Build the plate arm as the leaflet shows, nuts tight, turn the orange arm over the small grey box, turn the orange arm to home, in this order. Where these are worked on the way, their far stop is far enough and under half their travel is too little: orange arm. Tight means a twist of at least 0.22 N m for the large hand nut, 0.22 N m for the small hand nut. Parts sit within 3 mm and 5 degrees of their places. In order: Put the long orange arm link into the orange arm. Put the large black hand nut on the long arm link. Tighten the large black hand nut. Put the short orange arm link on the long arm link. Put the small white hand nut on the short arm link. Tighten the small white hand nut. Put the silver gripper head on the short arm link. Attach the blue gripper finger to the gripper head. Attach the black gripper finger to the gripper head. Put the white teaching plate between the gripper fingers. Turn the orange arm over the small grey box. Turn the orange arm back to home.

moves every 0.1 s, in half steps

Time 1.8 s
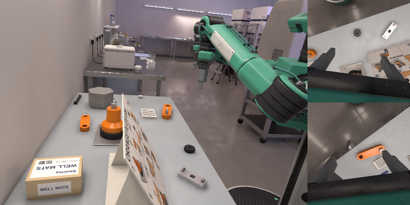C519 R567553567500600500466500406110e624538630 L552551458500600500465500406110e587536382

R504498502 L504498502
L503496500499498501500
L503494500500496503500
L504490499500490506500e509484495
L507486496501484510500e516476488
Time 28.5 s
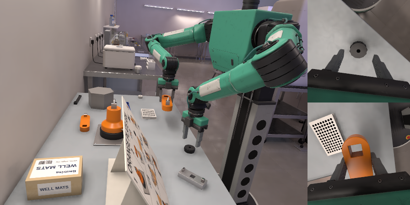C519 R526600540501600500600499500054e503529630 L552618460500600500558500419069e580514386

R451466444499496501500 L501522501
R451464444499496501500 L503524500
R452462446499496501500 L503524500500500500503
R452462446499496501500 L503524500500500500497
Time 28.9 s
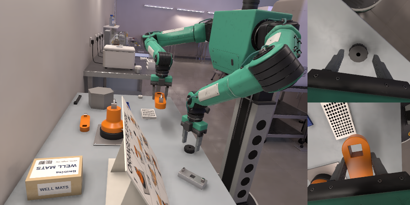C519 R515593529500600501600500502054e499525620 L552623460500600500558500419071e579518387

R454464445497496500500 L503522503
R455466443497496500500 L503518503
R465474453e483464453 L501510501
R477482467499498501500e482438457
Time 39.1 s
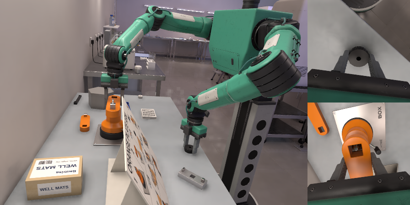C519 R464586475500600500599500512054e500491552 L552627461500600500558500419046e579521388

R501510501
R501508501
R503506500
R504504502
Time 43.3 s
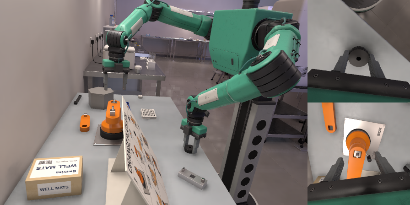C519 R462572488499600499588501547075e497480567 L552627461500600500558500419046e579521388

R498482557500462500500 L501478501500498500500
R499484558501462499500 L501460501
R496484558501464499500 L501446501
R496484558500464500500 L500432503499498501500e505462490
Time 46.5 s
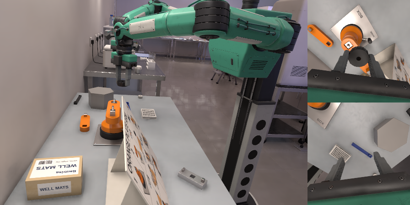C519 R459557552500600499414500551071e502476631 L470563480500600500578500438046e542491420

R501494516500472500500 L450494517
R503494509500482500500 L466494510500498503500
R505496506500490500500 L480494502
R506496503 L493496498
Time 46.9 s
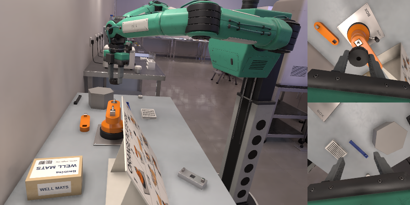C519 R459556554500600499408501539071e503476633 L463562482499600500579500439046e538492427

R503496500501498501500
L503498500500500500500
hold
hold
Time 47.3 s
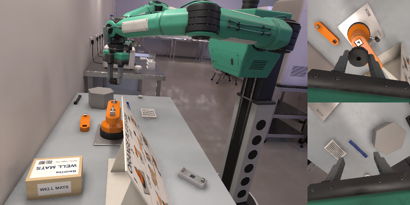C519 R458556554500600500408500539071e503476633 L463562482500600500579500439046e538493428

R504498499
R504498496 L504498499
R504498496 L504498496
hold
hold
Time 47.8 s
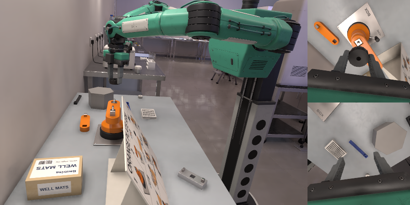C519 R459556554500600500408500539071e503476633 L463562482499600500579500439046e538493427

hold
L503502500
L503506500
L503514500
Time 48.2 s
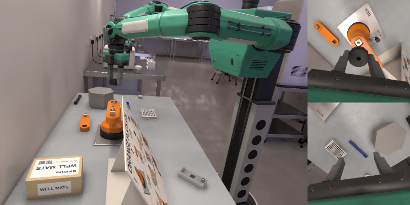C519 R459556554500600500408500539071e503476633 L463564482499600500579500439046e538493428

L501522499
L501528499e494514511
Re497498491 L500530500
L501530501
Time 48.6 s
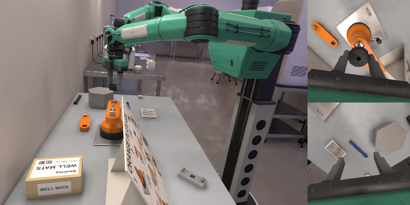C519 R459556554500600500408500539071e503477633 L462570482500600500579500439046e537495429

L504528499
L506530497
L503526497
L503524497
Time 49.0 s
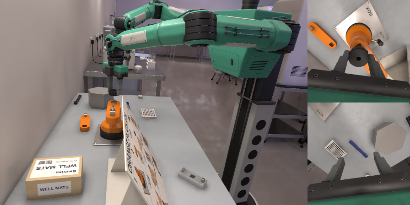C519 R459556554500600500408500539071e503476633 L463576482500600500579500439046e537499429

L504520499
L504516499
L503512500
hold
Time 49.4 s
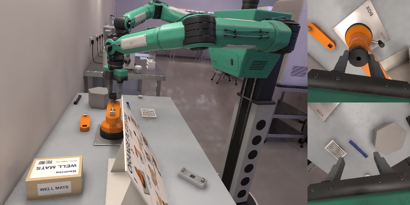C519 R459556554500600500408500539071e503476633 L463580482500600500579500439046e537501430

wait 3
L503498497
L503500497
L501504499
L503504500
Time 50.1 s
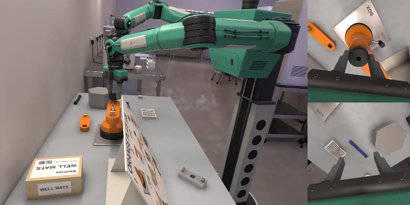C519 R459556554500600500408500539071e503476633 L463580482499600500579500439046e537502430

L503504500
L504502499
L504498499
hold
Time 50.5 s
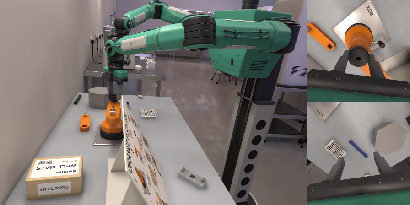C519 R459556554500600500408500539071e503476633 L463581482499600500579500439046e537502430

L501496499
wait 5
L503500500
L503502500
L504504499
L504504499500510500500
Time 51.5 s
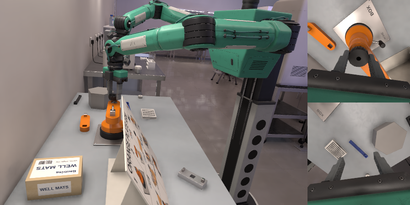C519 R459556554500600500408500539071e503476633 L463581482499600500579500439046e537502430

L503502497500526500500
L501498499500548500500
L501498499500568500500
L501500499500582500500
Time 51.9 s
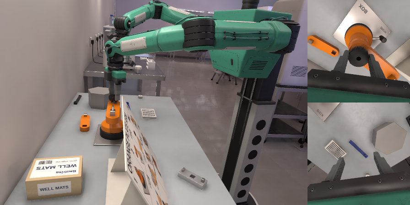C519 R459556554500600500408500539071e503476633 L463581482500600500556500417046e537504430

L501502499500590500500
L501502499500596500500
L501502499501596501500
L501502499501596501500
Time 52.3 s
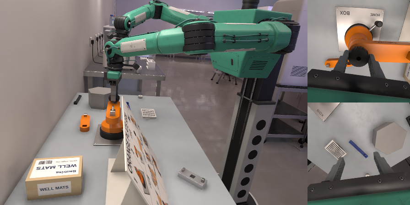C519 R459556554500600500408500539071e503476633 L463582482500600500492500400046e537506430

L501502499500596503500
L501502499499598501500
L501502499500596500500
L500500500500596500500
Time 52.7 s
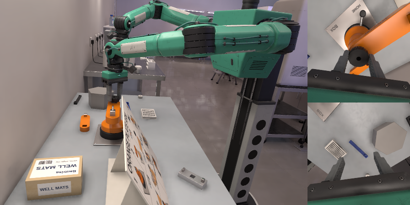C519 R459556554500600500408500539071e503476633 L463583482500600500429500429046e537508429

L500502500500596500500
L500500500500598500500
L500502500501596501500
L500502500501596501500
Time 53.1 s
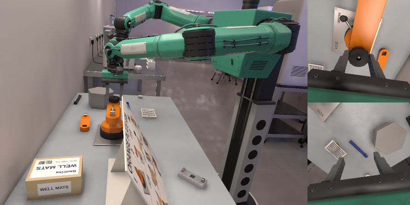C519 R459556554500600500408500539071e503476632 L463583482500600500400500491046e538510429

L501502501501596501500
L501500501501598501500
L503500500500598500500
L503500500500596500500
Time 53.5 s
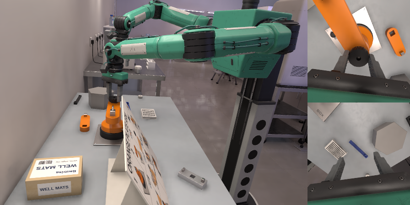C519 R459556553500600500408500539071e503476633 L463583482500600500418501558046e538511429

L503502500501596501500
L503502500500594500500
L503500500500588500500
L503502500500576500500
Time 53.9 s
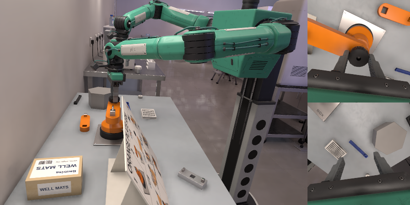C519 R459556554500600500408500539071e503476633 L463583482500600500472500596046e538512429

L503502500500566500500
L503500500500552500500
L503500500500538500500
L503500500500522500500
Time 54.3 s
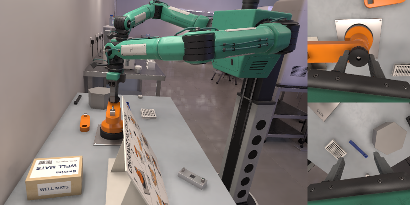C519 R459556554500600500408500539071e503476633 L463583482500600500510500599046e538512429

hold
L504500499500502500500
hold
L504500499500500500505
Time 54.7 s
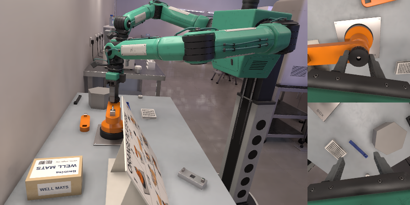C519 R459556554500600500408500539071e503476633 L463583482500600500515500599046e538512429

hold
hold
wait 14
L504498499500500500524
hold
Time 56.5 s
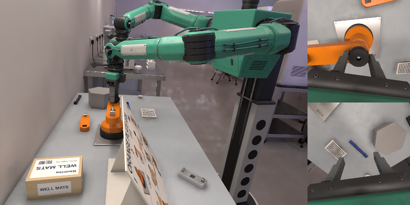C519 R459556554500600500408500539071e503476633 L463583482500600500515500599058e538512429

hold
hold
L501498499
hold
hold
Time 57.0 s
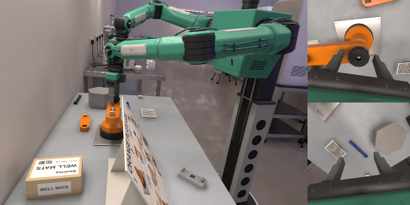C519 R459556554500600500408500539071e503476633 L463583482500600500515500599070e538512429

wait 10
L504498499500494500500
L504498499500472500500
L501498499500450500500
L501498499500438500500
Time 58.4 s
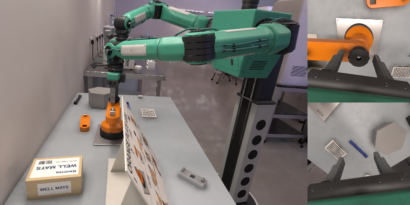C519 R459556554500600500408500539071e503476633 L463583482500600499496501600070e538513429

L503498500501436501500
L504498499501436501500
L504498499500436500500
L504498499500436500500
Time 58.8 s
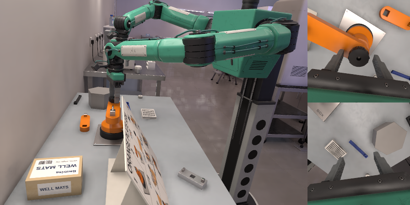C519 R459556554500600500408500539071e503476633 L463583482500600500451500587070e539514429

L503498500500436500500
L503498500500436500500
L503498500500436500500
L503498500500436500500
